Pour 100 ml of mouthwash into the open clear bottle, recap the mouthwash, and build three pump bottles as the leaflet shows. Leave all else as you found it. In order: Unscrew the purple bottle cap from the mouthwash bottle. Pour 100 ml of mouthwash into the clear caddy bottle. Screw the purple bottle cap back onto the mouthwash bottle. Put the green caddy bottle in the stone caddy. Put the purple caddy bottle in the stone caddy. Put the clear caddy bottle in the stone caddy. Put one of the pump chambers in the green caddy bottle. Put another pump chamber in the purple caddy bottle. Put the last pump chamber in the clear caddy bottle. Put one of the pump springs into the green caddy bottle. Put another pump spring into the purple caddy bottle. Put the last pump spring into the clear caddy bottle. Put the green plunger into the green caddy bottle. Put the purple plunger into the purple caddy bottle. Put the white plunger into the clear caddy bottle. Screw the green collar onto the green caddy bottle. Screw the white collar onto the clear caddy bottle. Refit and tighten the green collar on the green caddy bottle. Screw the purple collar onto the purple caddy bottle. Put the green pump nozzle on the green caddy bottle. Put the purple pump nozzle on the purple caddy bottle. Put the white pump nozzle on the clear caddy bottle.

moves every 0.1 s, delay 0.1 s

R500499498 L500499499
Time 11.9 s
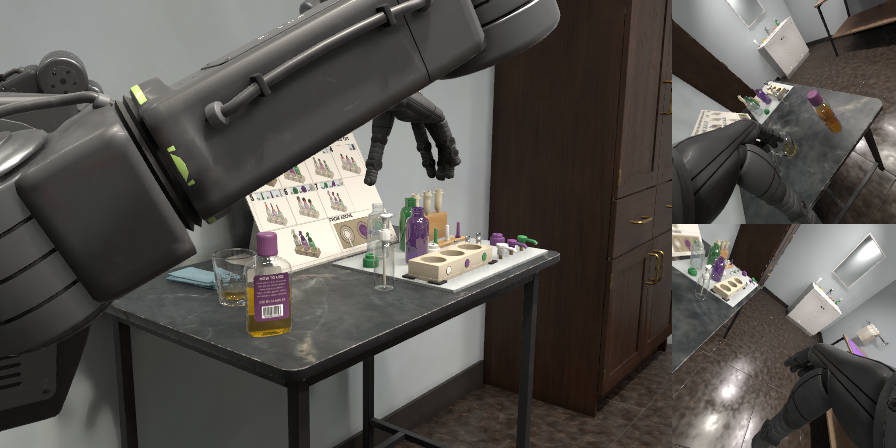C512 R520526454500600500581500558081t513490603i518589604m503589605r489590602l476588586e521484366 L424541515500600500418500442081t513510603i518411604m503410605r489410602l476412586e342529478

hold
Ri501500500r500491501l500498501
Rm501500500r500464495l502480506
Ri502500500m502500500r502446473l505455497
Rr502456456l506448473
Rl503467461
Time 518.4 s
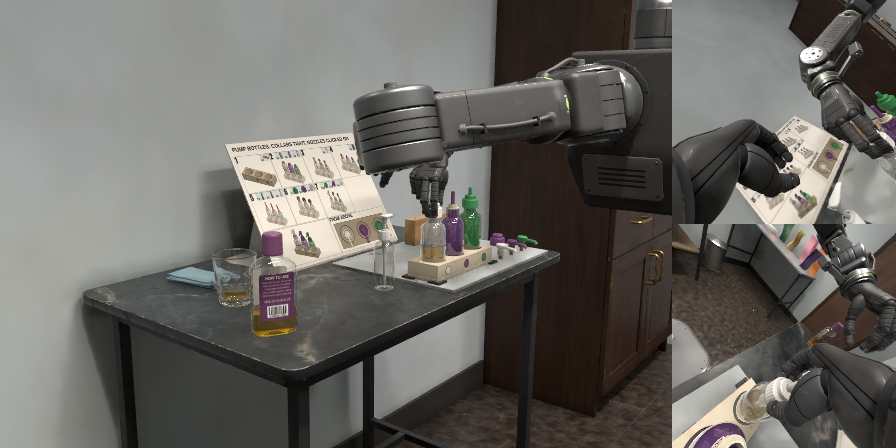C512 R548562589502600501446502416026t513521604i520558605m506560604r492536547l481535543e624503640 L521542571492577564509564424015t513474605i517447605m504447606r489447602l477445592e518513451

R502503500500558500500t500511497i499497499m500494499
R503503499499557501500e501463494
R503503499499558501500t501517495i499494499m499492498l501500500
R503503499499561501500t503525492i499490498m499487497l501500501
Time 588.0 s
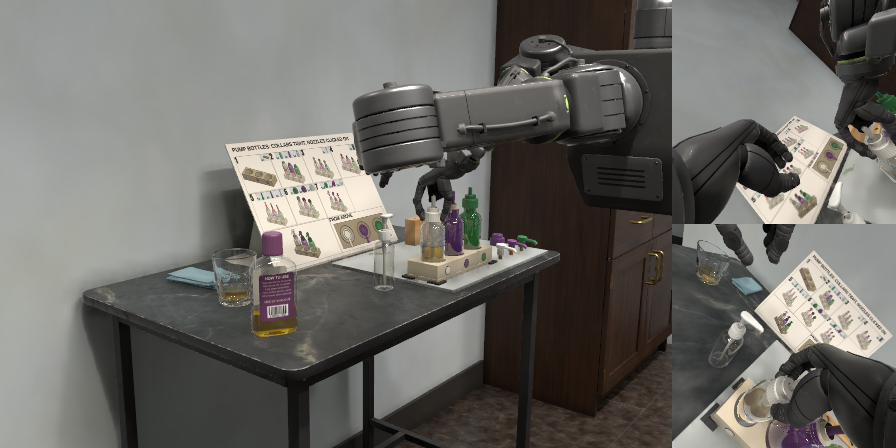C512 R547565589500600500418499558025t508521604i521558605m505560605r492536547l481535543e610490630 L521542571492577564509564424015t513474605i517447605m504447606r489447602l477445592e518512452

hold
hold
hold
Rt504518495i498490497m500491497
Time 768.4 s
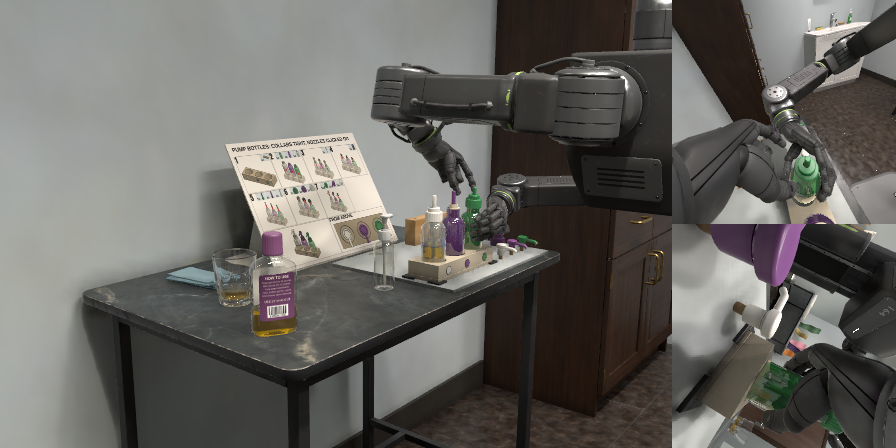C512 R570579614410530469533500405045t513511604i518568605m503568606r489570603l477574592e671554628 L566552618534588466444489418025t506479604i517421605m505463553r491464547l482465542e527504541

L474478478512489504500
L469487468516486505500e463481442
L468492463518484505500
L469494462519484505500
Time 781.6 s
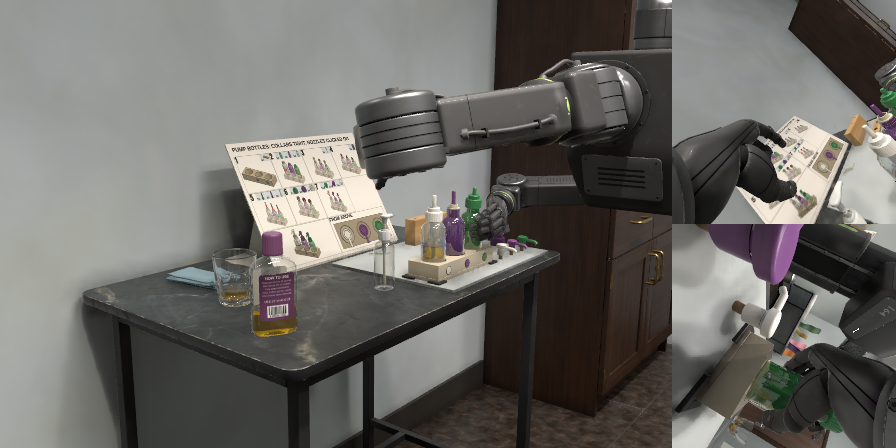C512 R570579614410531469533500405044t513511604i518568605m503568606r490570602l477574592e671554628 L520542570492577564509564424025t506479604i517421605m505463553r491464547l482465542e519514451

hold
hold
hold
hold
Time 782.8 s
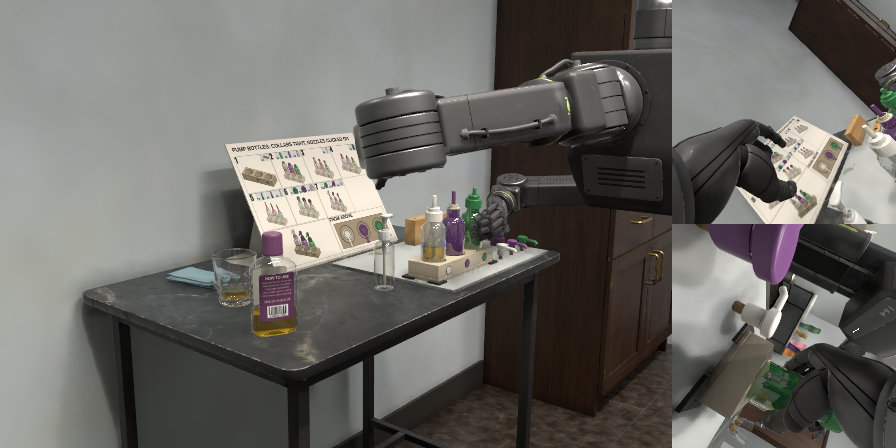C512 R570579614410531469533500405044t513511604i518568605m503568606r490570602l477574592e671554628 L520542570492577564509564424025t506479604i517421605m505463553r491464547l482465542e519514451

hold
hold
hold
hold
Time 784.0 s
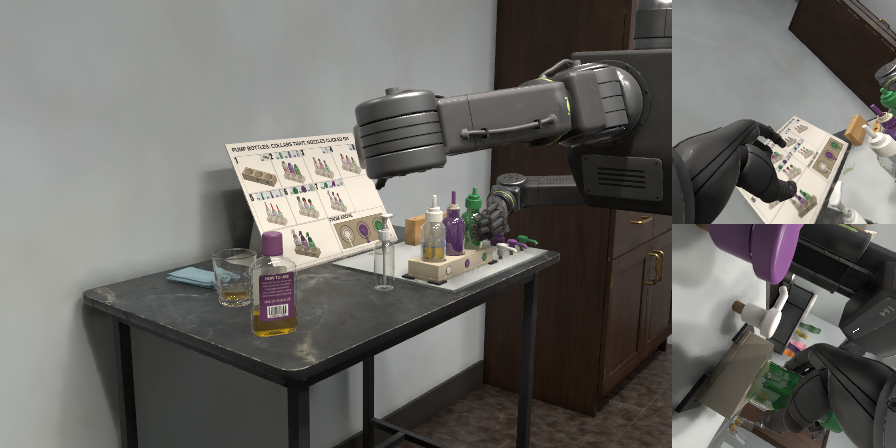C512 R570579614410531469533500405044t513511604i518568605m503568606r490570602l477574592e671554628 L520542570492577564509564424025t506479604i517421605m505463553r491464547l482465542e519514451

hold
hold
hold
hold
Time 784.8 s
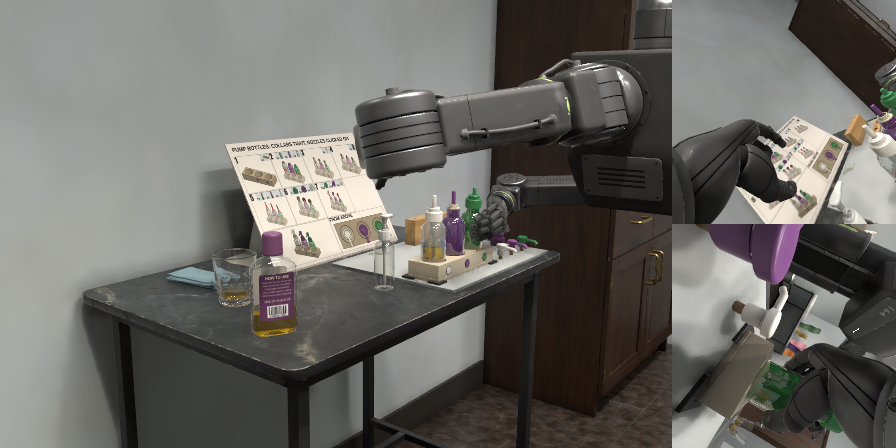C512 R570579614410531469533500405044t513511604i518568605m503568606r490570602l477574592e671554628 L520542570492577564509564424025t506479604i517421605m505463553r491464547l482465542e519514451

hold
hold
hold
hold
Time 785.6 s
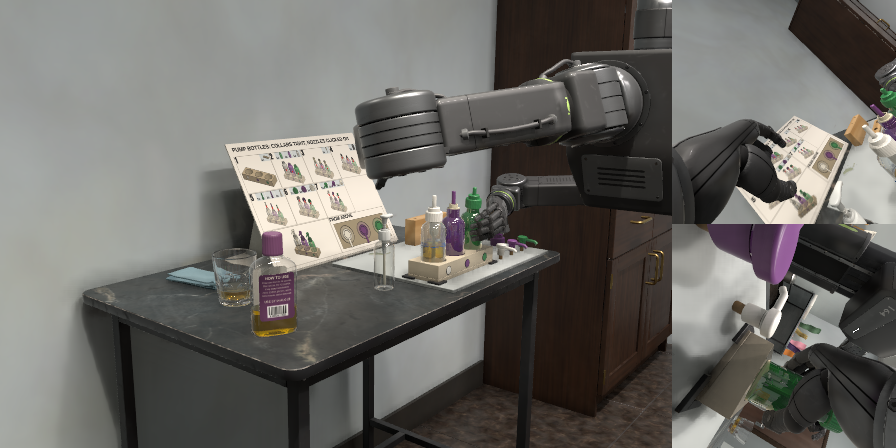C512 R570579614410531469533500405044t513511604i518568605m503568606r490570602l477574592e671554628 L520542570492577564509564424025t506479604i517421605m505463553r491464547l482465542e519514451

Rt500499500i500499500m500499500
Ri500501500m500501500r500501500l500501500
Rt500498500i500502500m500502500r500502500l500502499
Rt500498500i500503500m500504500r500503500l500503499
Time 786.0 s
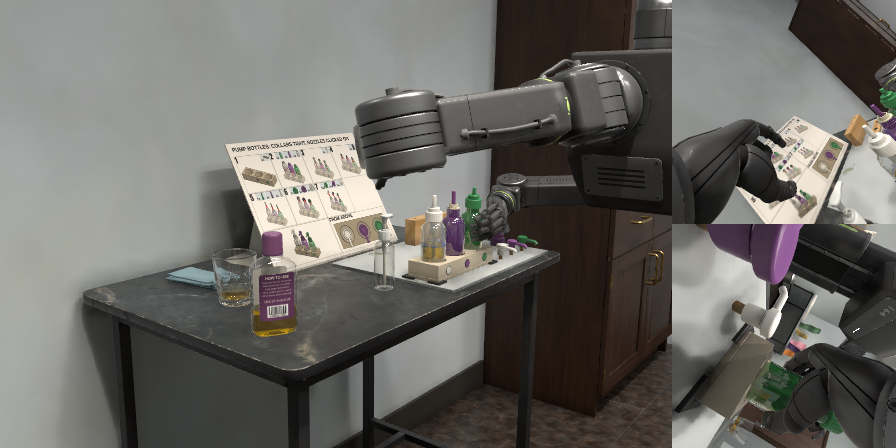C512 R570579614410531469533500405046t513509604i518568605m503568606r490571602l477576592e671554628 L520542570492577564509564424025t506479604i517421605m505463553r491464547l482465542e519514451

Rt500497500i500504500m500504500r500504500l500503499
Rt500492500i500508500m500508500r500508500l500507497
Rt500487500i500513500m500512500r500512500l500508497
Rt500487500i500513500m500513500r500511500l500507497
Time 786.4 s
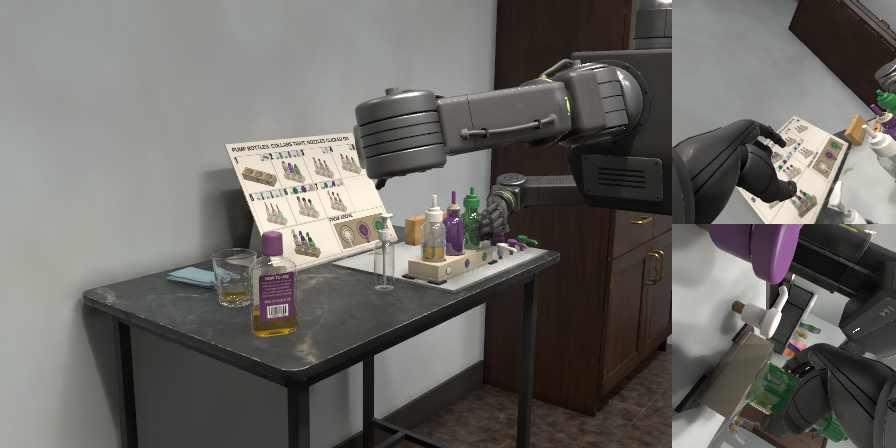C512 R570579614410531469533500405063t513502604i518577606m503577606r490580603l477580590e671554628 L520542570492577564509564424025t506479604i517421605m505463553r491464547l482465542e519514451

Rl499507496
Rl499503498
Rl500501500
hold
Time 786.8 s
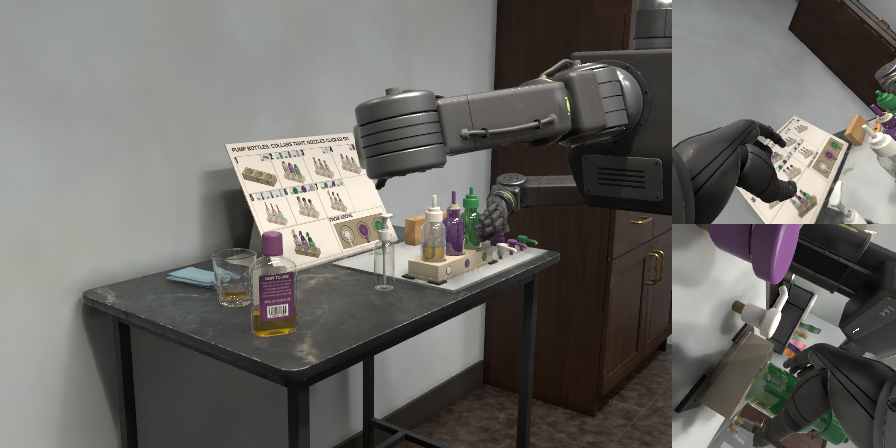C512 R570579614410531469533500405080t513493604i518586605m503586606r490586603l477584588e671554628 L520542570492577564509564424025t506479604i517421605m505463553r491464547l482465542e519514451

hold
R505496501501500499500
R511488503501500498500
R516478505502500495500
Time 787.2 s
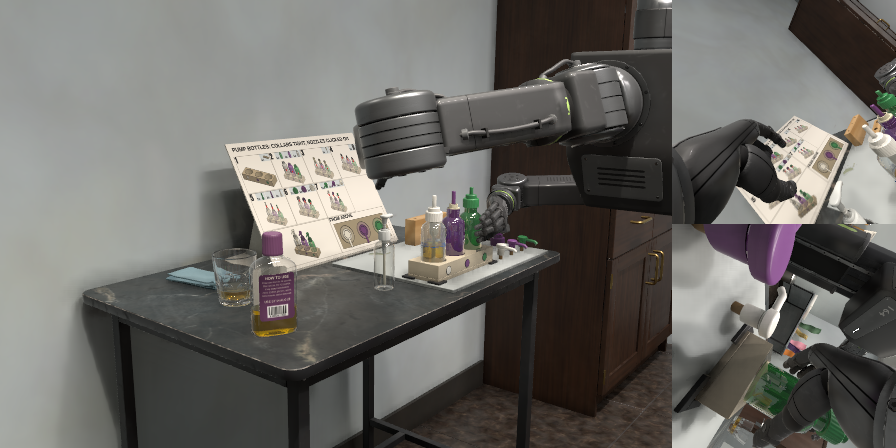C512 R571578615410532469532500405080t513493604i518586605m503586606r490586603l477586587e672553629 L520542570492577564509564424025t506479604i517421605m505463553r491464547l482465542e519514451

R517469504503501491500
R514463504504501486500e511469516
R510459502505502482500e504466519
R506457500506502479500 L500500499
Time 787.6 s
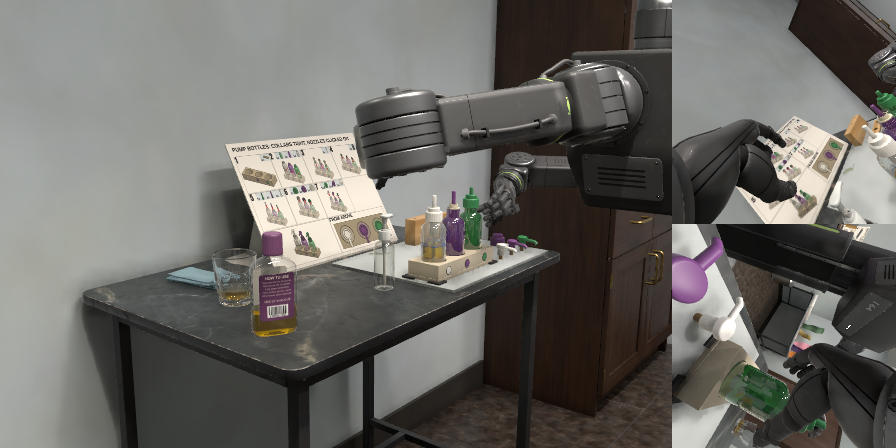C512 R576567616415544472531500405080t513493604i518586605m503586606r490586603l477586587e676544633 L520542570492577564509564424025t506479604i517421605m505463553r491464547l482465542e519514451

R503458499506502478500
R501463499506502478500e482471518
R498468499506502477500e478471518
R496475498506503477500e474471517
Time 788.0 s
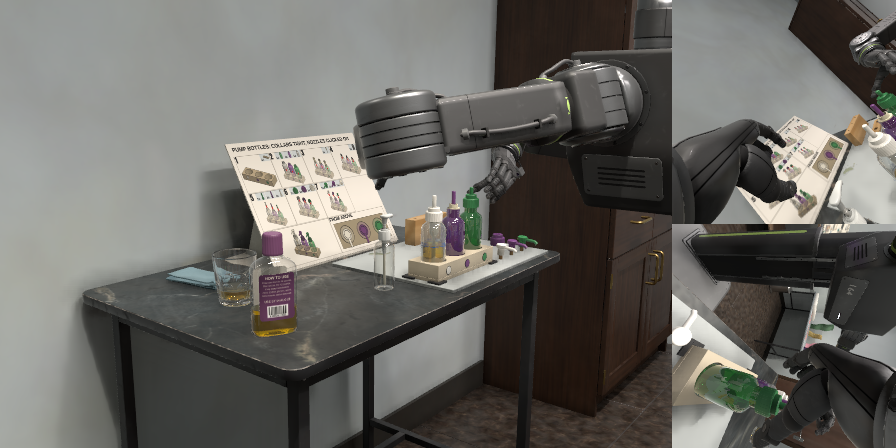C512 R577556616428566478529500404080t513493604i518586605m503586606r490586603l477586587e671535639 L520542570492577564509564424025t506479604i517421605m505463553r491464547l482465542e519514451

R494481497506503477500e470474515
R492486497506503477500e467477513
R491489496506503477500e465474512
R490491496506503477500e464466511
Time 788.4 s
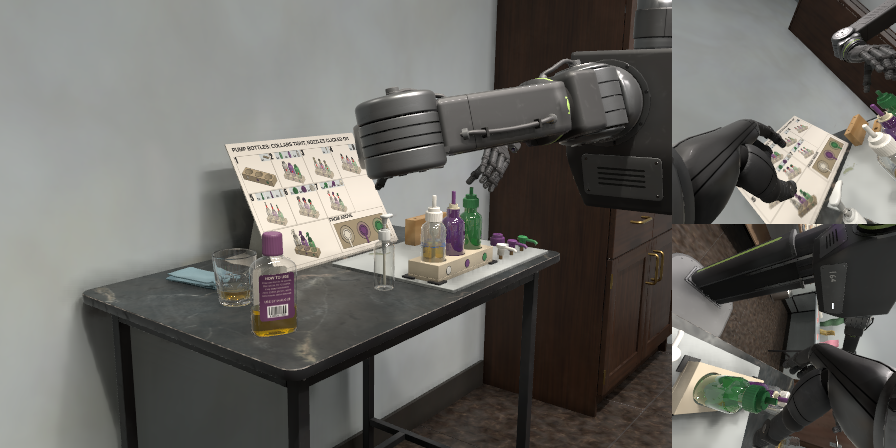C512 R575552616447583485526499403080t513493604i518586605m503586606r490586603l477586587e662527644 L520542570492577564509564424025t506479604i517421605m505463553r491464547l482465542e519514451

R489492496506503477500e465456510
R490493496506503477500e463453507
R490494496506504477500e463449504 Le499499501
R492496497506504477500e464451500
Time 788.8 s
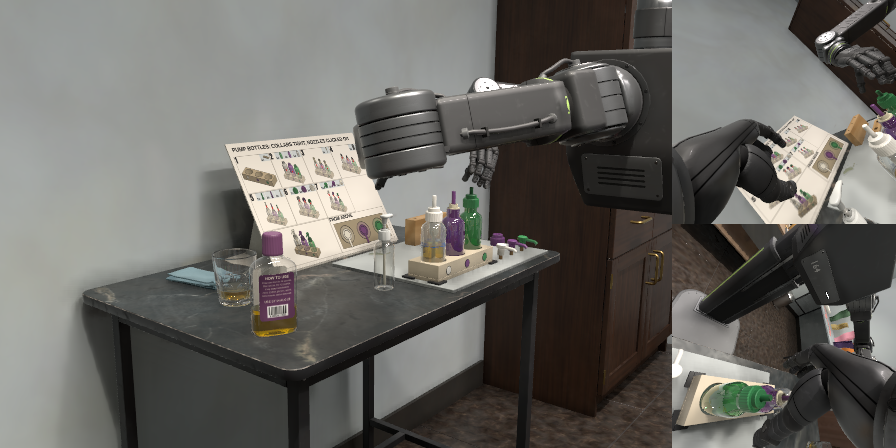C512 R572550614470595492523499403080t513493604i518586605m503586606r490586603l477586587e650513646 L520542570492577564509564424025t506479604i517421605m505463553r491464547l482465542e519514451

R493498498505505477500e464452496
R495500499505505479500e466456493
R496501499504505482500e469462491
R498501499503504487500e477473492
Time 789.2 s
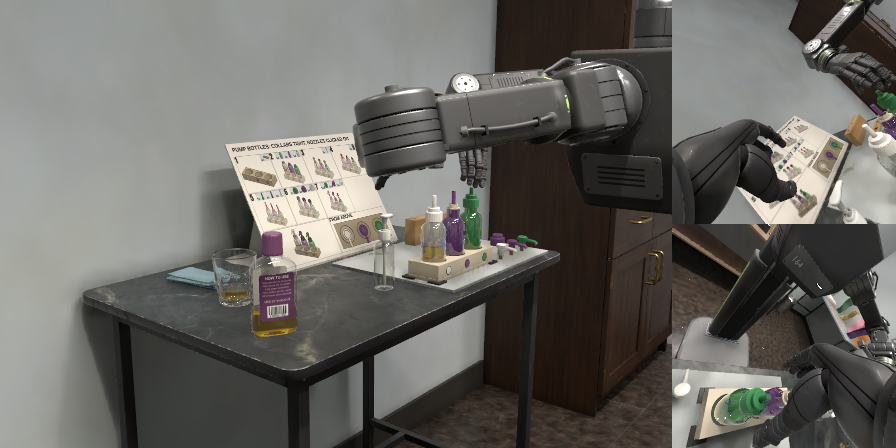C512 R570550614493600498518500402080t513493604i518586605m503586606r490586603l477586587e639498644 L520542570492577564509564424025t506479604i517421605m505463553r491464547l482465542e519514451

hold
hold
hold
hold
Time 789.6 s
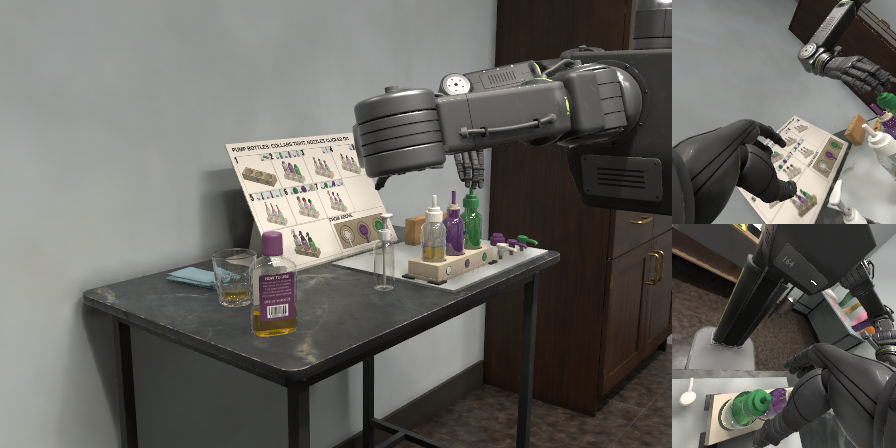C512 R570550614500600500515500401080t513493604i518586605m503586606r490586603l477586587e636494643 L520542570492577564509564424025t506479604i517421605m505463553r491464547l482465542e519514451

hold
hold
hold
hold
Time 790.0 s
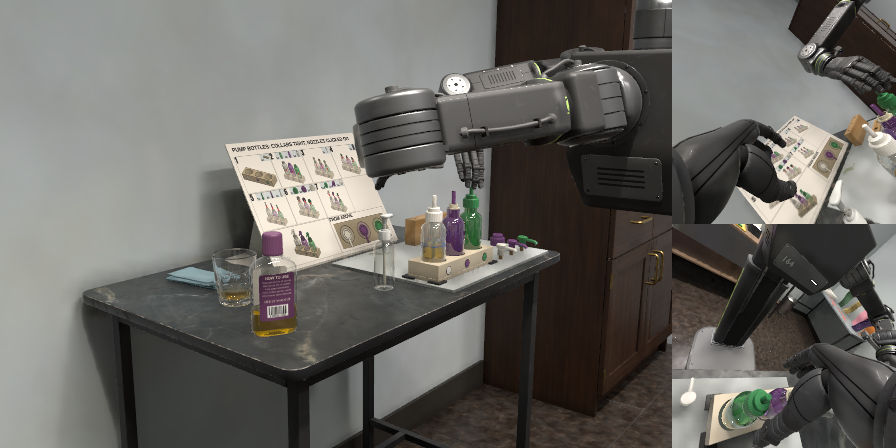C512 R570550614500600500515500401080t513493604i518586605m503586606r490586603l477586587e636494643 L520542570492577564509564424025t506479604i517421605m505463553r491464547l482465542e519514451

R502500501
hold
hold
hold
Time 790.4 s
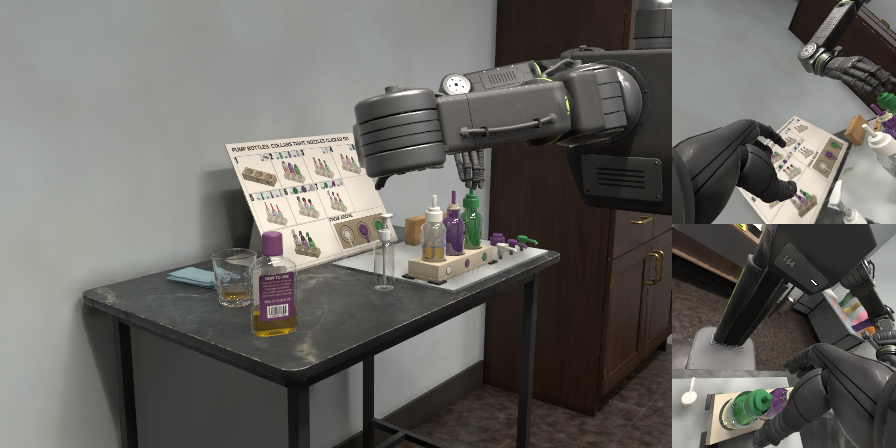C512 R570550614500600500515500401080t513493604i518586605m503586606r490586603l477586587e636495643 L520542570492577564509564424025t506479604i517421605m505463553r491464547l482465542e519514451

hold
hold
hold
Ri501501500r500496500l500499500
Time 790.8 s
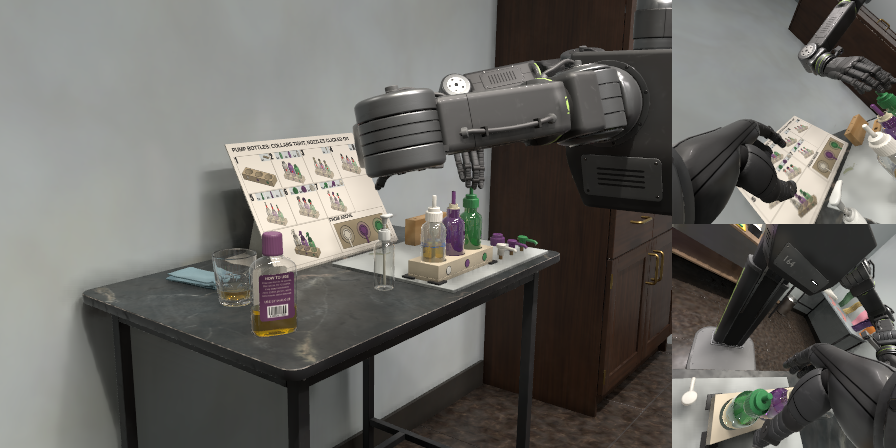C512 R570550614500600500515500401080t513493604i518586605m503586606r490586603l477586587e636495643 L520542570492577564509564424025t506479604i517421605m505463553r491464547l482465542e519514451

Rt500498500i501502500m501502500r500478497l500489504
Rt500497499i502503499m502503500r501453479l504463501
Rt500497499m502503500r502454459l506449481
Rm501502500r500472457l504461462
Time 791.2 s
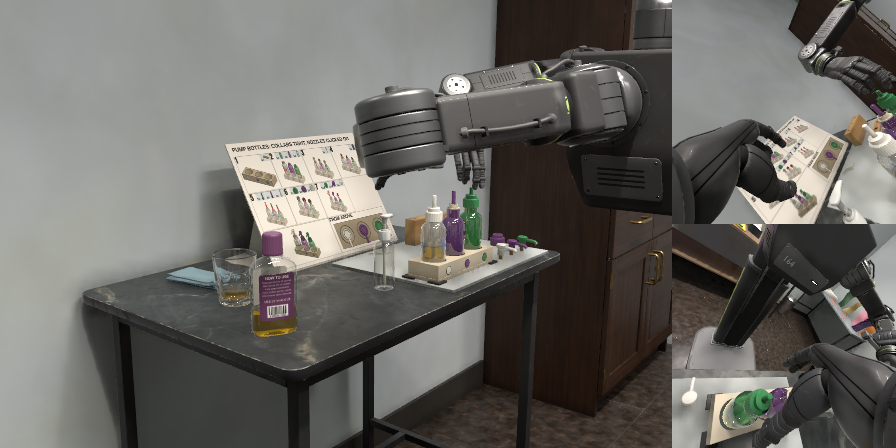C512 R570550614500600500515500401081t513490603i519588605m505588606r491541583l481549588e636495643 L520542570492577564509564424025t506479604i517421605m505463553r491464547l482465542e519514451

Rr500494476l501484465
Rr501499494l500499482
Rr501500498
Rl501500498
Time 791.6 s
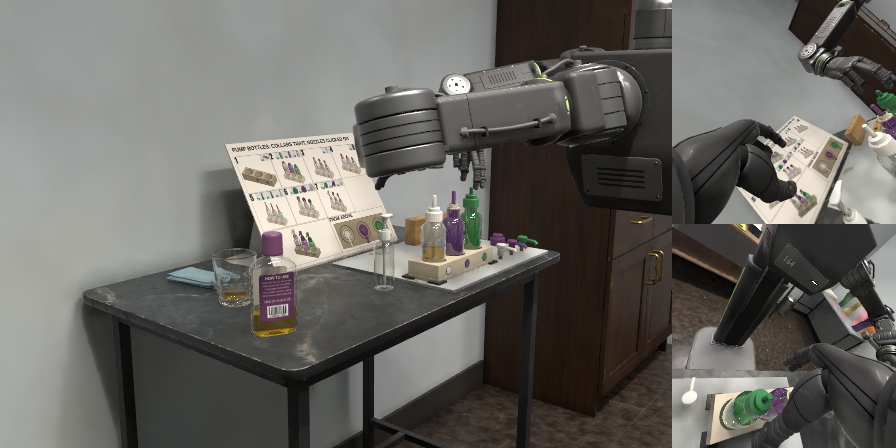C512 R570550614500600500515500401081t513490603i520589604m505589606r492533559l482532553e636495643 L520542570492577564509564424025t506479604i517421605m505463553r491464547l482465542e519514451

Rr500500497l501500497
hold
hold
hold
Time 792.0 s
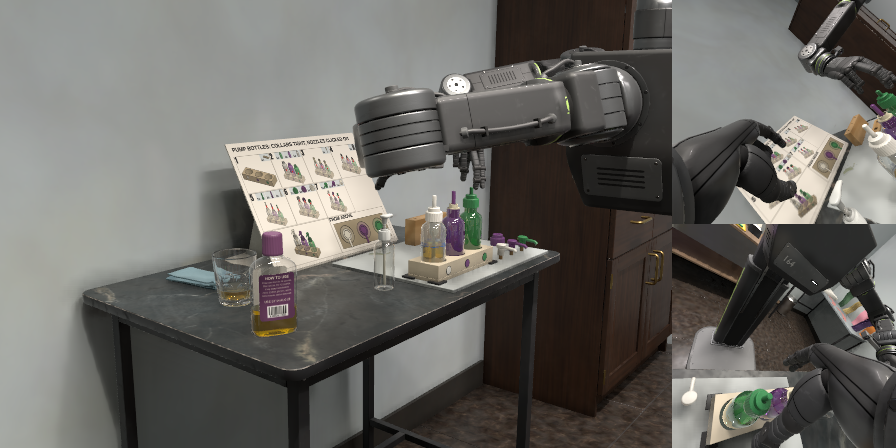C512 R570550614500600500515500401081t513489603i520589604m505589606r492533556l482532550e636495643 L520542570492577564509564424025t506479604i517421605m505463553r491464547l482465542e519514451

hold
hold
hold
hold
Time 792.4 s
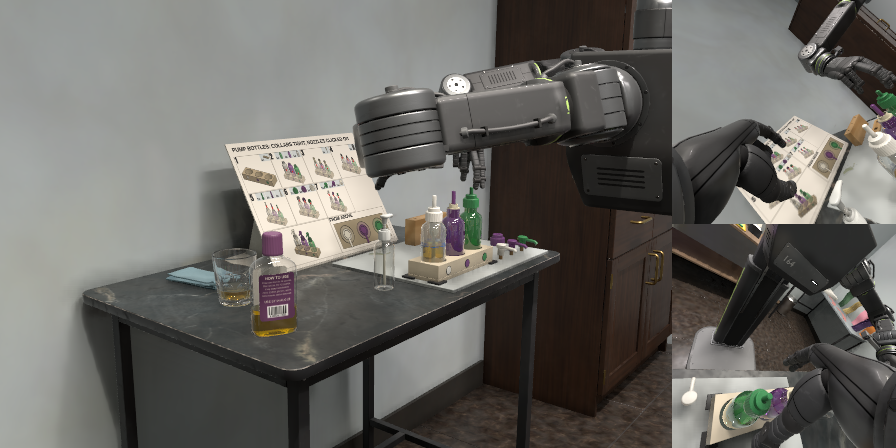C512 R570550614500600500515500401081t513489603i520589604m505589606r492533556l482532550e636495643 L520542570492577564509564424025t506479604i517421605m505463553r491464547l482465542e519514451

hold
hold
hold
hold
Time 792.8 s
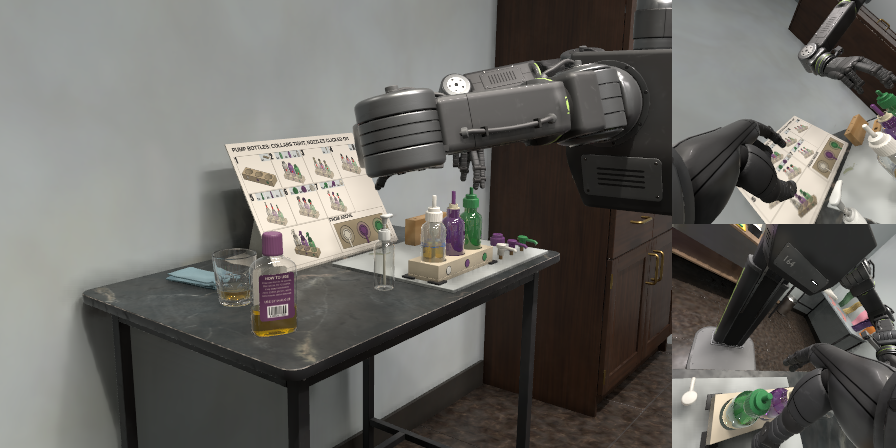C512 R570550614500600500515500401081t513489603i520589604m505589606r492533556l482532550e636495643 L520542570492577564509564424025t506479604i517421605m505463553r491464547l482465542e519514451

hold
hold
hold
hold
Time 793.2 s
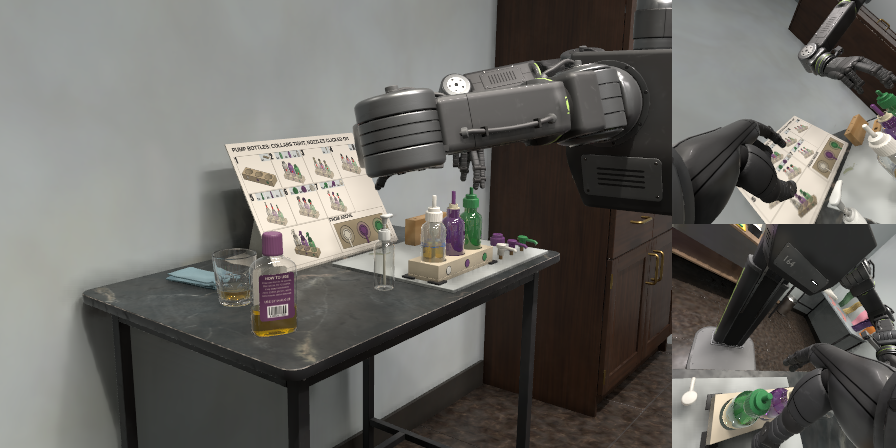C512 R570550614500600500515500401081t513489603i520589604m505589606r492533556l482532550e636495643 L520542570492577564509564424025t506479604i517421605m505463553r491464547l482465542e519514451

hold
hold
hold
hold
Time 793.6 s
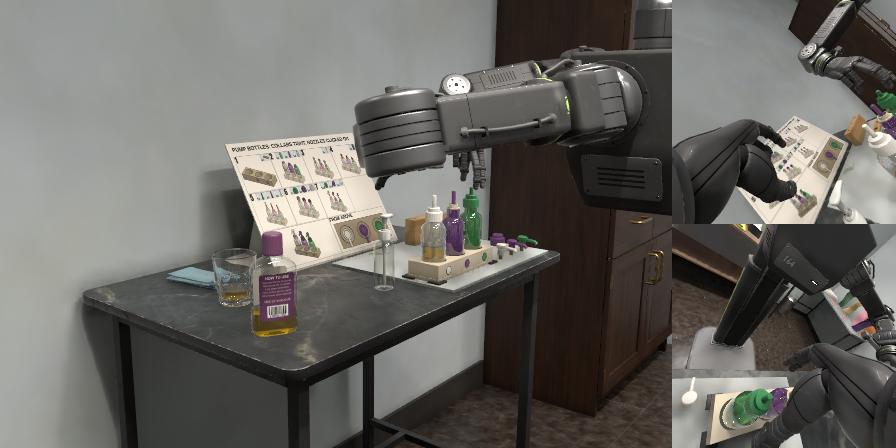C512 R570550614500600500515500401081t513489603i520589604m505589606r492533556l482532550e636495643 L520542570492577564509564424025t506479604i517421605m505463553r491464547l482465542e519514451

hold
hold
hold
hold
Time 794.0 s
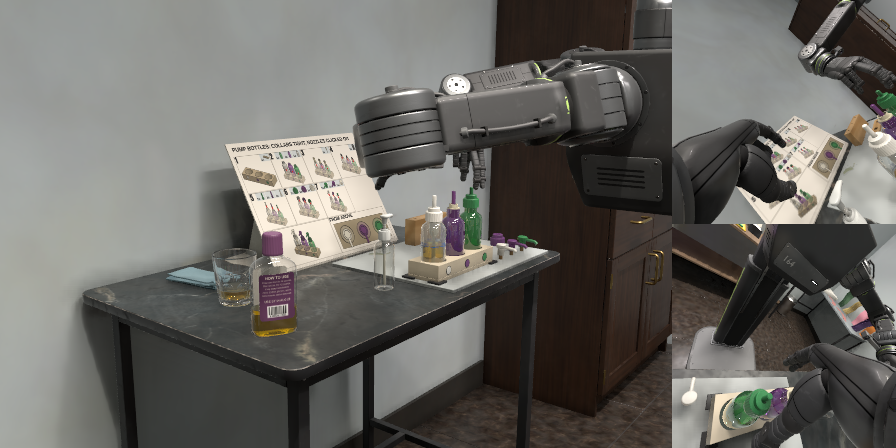C512 R570550614500600500515500401081t513489603i520589604m505589606r492533556l482532550e636495643 L520542570492577564509564424025t506479604i517421605m505463553r491464547l482465542e519514451

hold
hold
hold
hold
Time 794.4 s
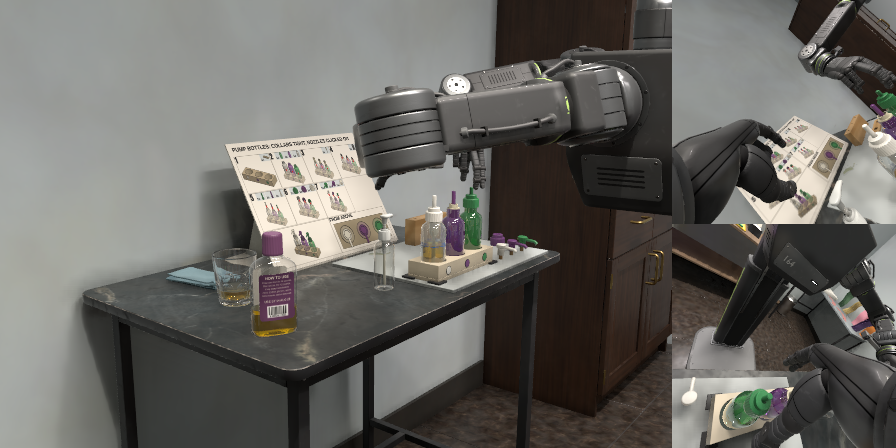C512 R570550614500600500515500401081t513489603i520589604m505589606r492533556l482532550e636495643 L520542570492577564509564424025t506479604i517421605m505463553r491464547l482465542e519514451

hold
hold
hold
hold
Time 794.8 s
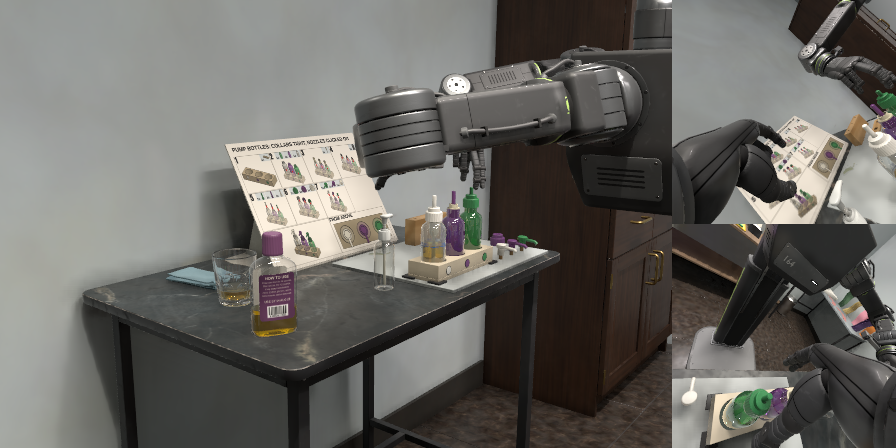C512 R570550614500600500515500401081t513489603i520589604m505589606r492533556l482532550e636495643 L520542570492577564509564424025t506479604i517421605m505463553r491464547l482465542e519514451

hold
hold
hold
hold
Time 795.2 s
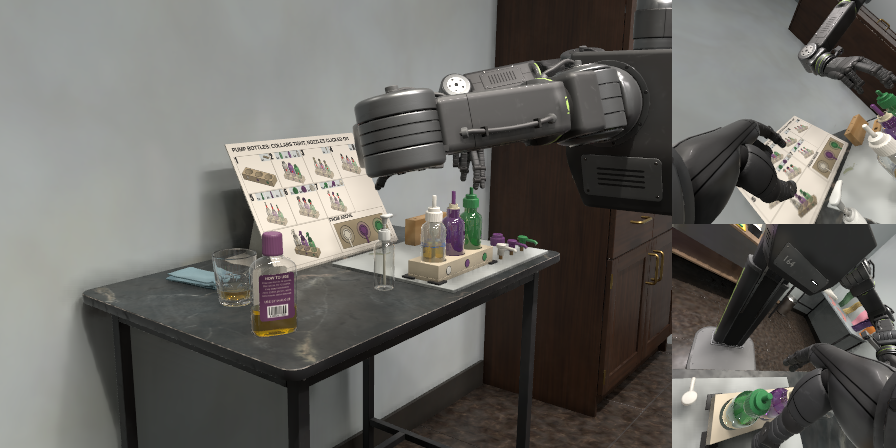C512 R570550614500600500515500401081t513489603i520589604m505589606r492533556l482532550e636495643 L520542570492577564509564424025t506479604i517421605m505463553r491464547l482465542e519514451

hold
hold
hold
hold
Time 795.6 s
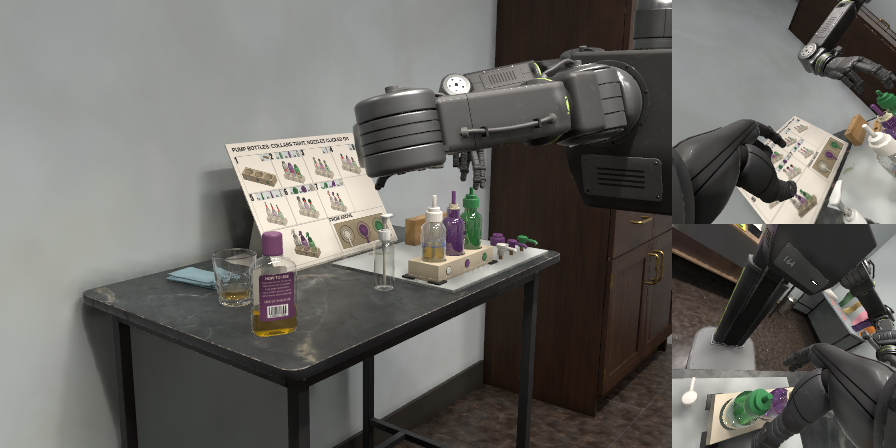C512 R570550614500600500515500401081t513489603i520589604m505589606r492533556l482532550e636495643 L520542570492577564509564424025t506479604i517421605m505463553r491464547l482465542e519514451

hold
hold
hold
hold
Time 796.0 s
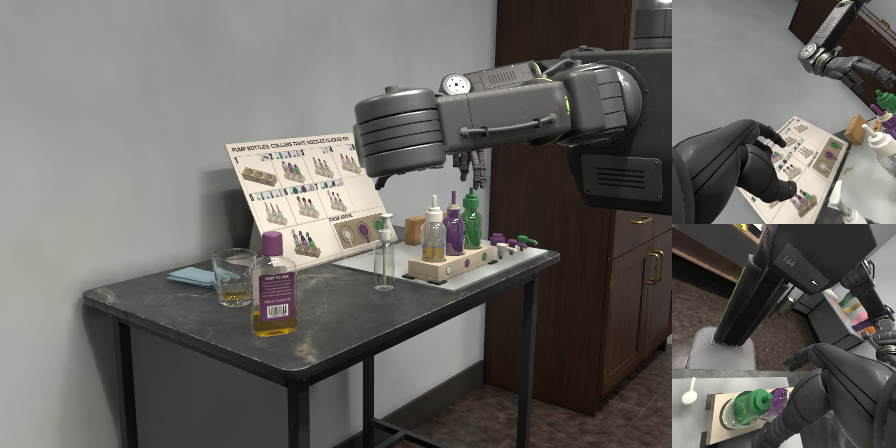C512 R570550614500600500515500401081t513489603i520589604m505589606r492533556l482532550e636495643 L520542570492577564509564424025t506479604i517421605m505463553r491464547l482465542e519514451

hold
hold
hold
hold
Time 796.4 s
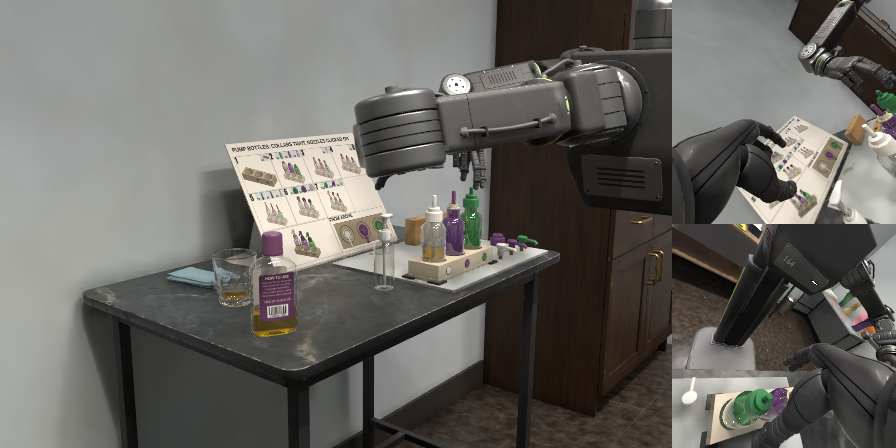C512 R570550614500600500515500401081t513489603i520589604m505589606r492533556l482532550e636495643 L520542570492577564509564424025t506479604i517421605m505463553r491464547l482465542e519514451

hold
hold
hold
hold
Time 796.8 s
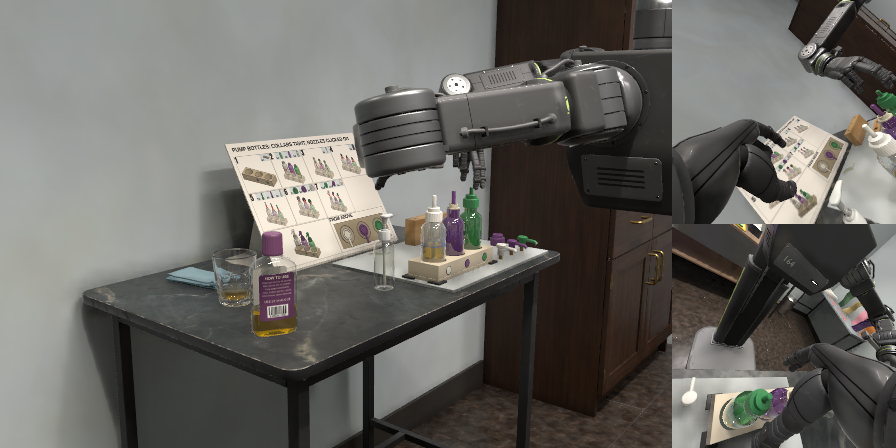C512 R570550614500600500515500401081t513489603i520589604m505589606r492533556l482532550e636495643 L520542570492577564509564424025t506479604i517421605m505463553r491464547l482465542e519514451

hold
hold
hold
hold
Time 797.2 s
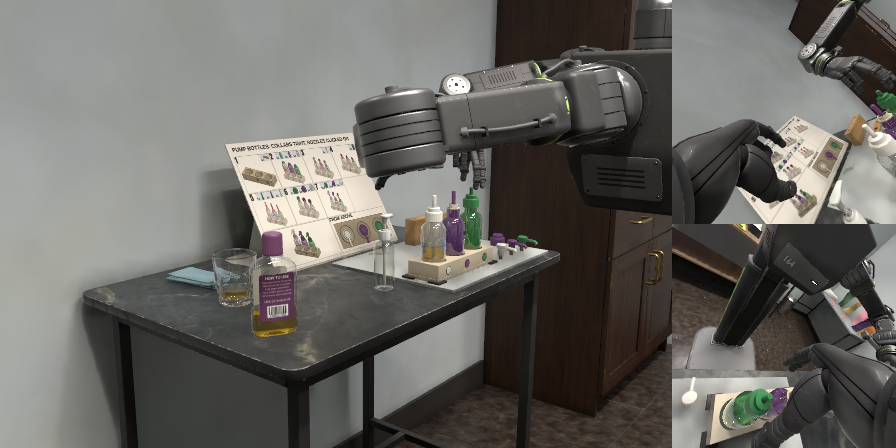C512 R570550614500600500515500401081t513489603i520589604m505589606r492533556l482532550e636495643 L520542570492577564509564424025t506479604i517421605m505463553r491464547l482465542e519514451

hold
hold
hold
hold
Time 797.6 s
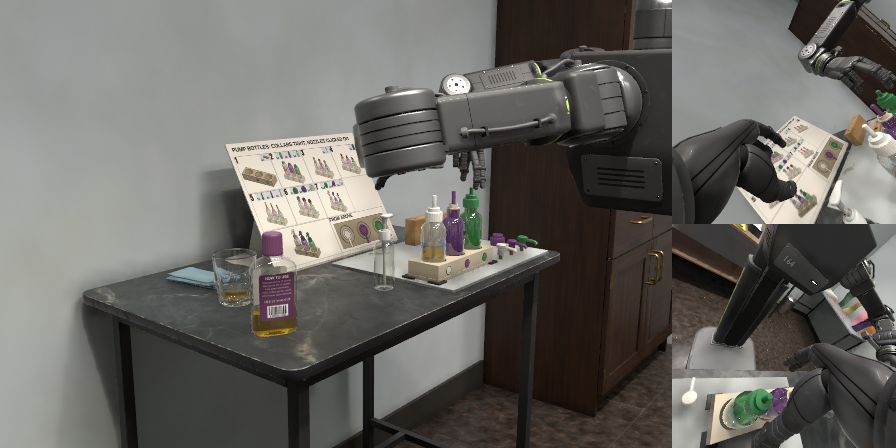C512 R570550614500600500515500401081t513489603i520589604m505589606r492533556l482532550e636495643 L520542570492577564509564424025t506479604i517421605m505463553r491464547l482465542e519514451

hold
hold
hold
hold
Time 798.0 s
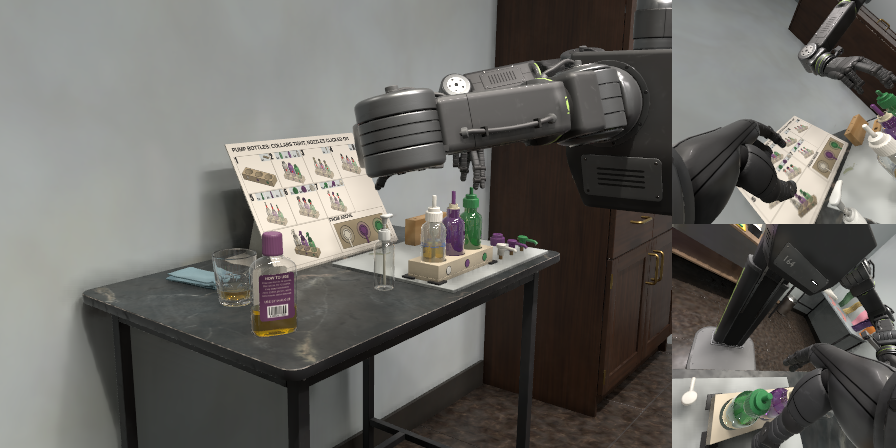C512 R570550614500600500515500401081t513489603i520589604m505589606r492533556l482532550e636495643 L520542570492577564509564424025t506479604i517421605m505463553r491464547l482465542e519514451

hold
hold
hold
hold
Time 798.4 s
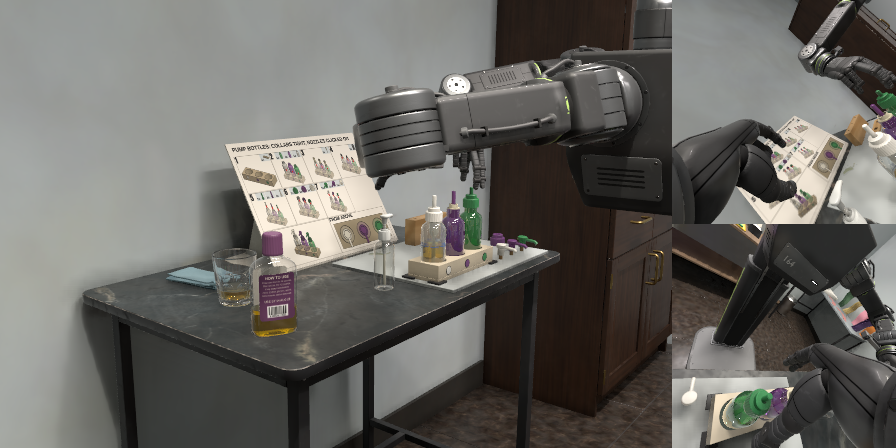C512 R570550614500600500515500401081t513489603i520589604m505589606r492533556l482532550e636495643 L520542570492577564509564424025t506479604i517421605m505463553r491464547l482465542e519514451

hold
hold
hold
hold
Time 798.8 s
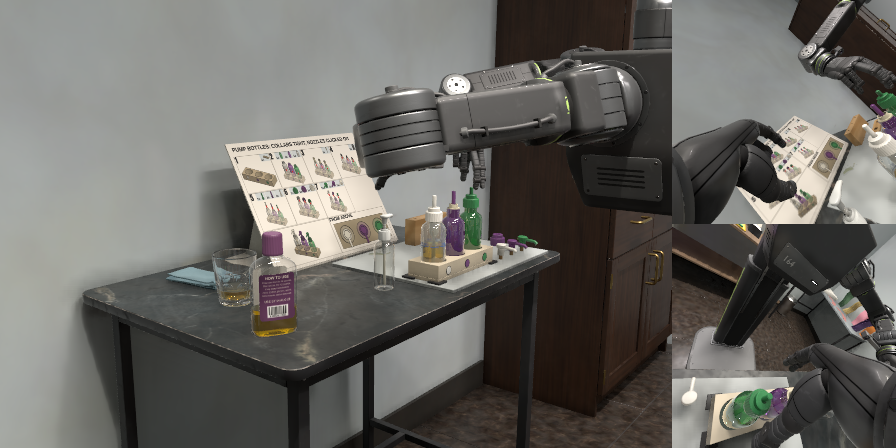C512 R570550614500600500515500401081t513489603i520589604m505589606r492533556l482532550e636495643 L520542570492577564509564424025t506479604i517421605m505463553r491464547l482465542e519514451

hold
hold
hold
hold
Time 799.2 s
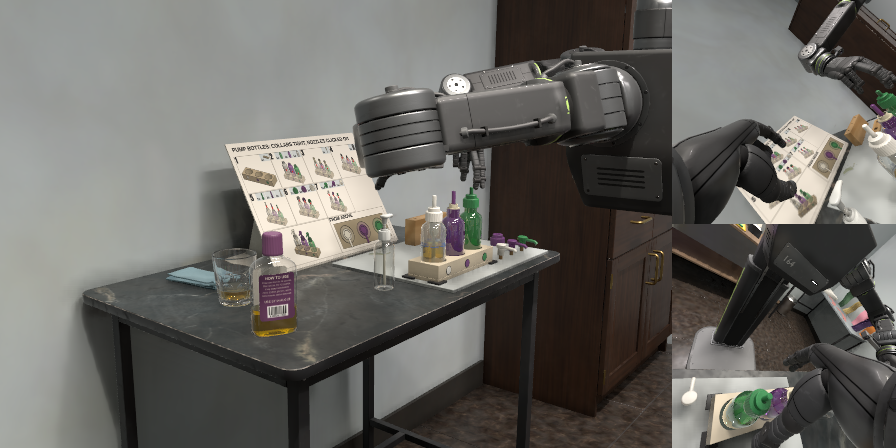C512 R570550614500600500515500401081t513489603i520589604m505589606r492533556l482532550e636495643 L520542570492577564509564424025t506479604i517421605m505463553r491464547l482465542e519514451

hold
hold
hold
hold
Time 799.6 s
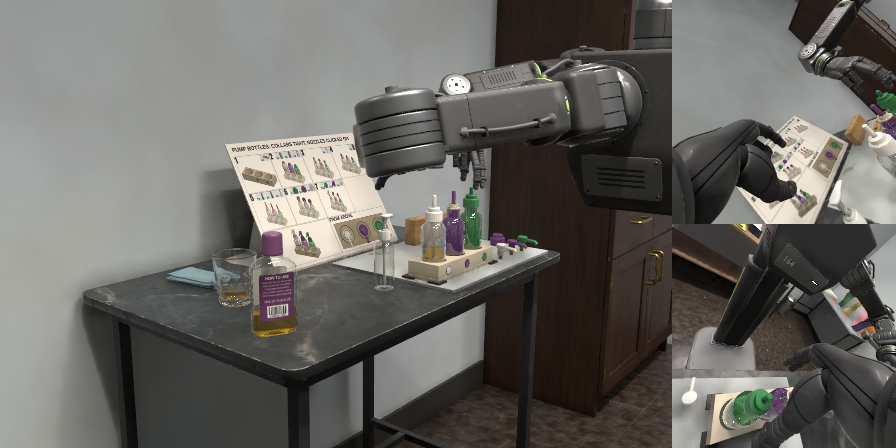C512 R570550614500600500515500401081t513489603i520589604m505589606r492533556l482532550e636495643 L520542570492577564509564424025t506479604i517421605m505463553r491464547l482465542e519514451

hold
hold
hold
hold
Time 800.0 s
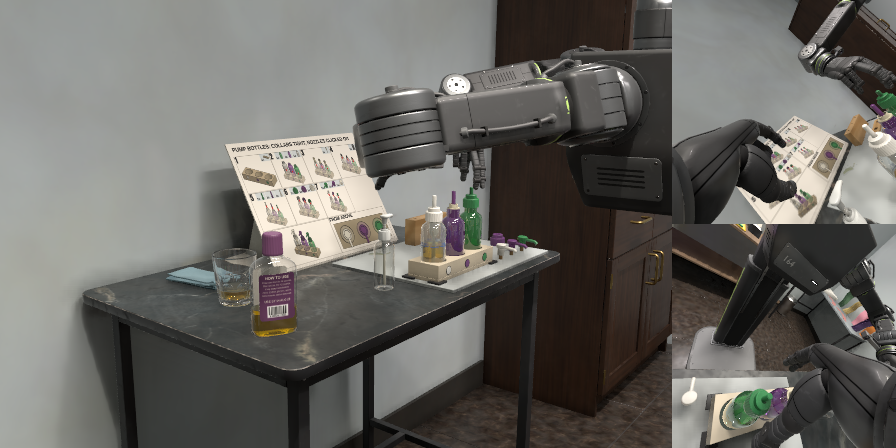C512 R570550614500600500515500401081t513489603i520589604m505589606r492533556l482532550e636495643 L520542570492577564509564424025t506479604i517421605m505463553r491464547l482465542e519514451

hold
hold
hold
hold
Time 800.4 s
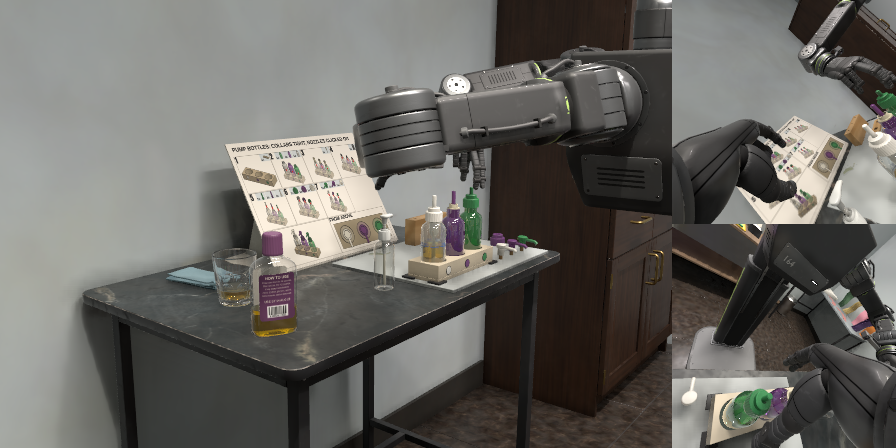C512 R570550614500600500515500401081t513489603i520589604m505589606r492533556l482532550e636495643 L520542570492577564509564424025t506479604i517421605m505463553r491464547l482465542e519514451

hold
hold
hold
hold
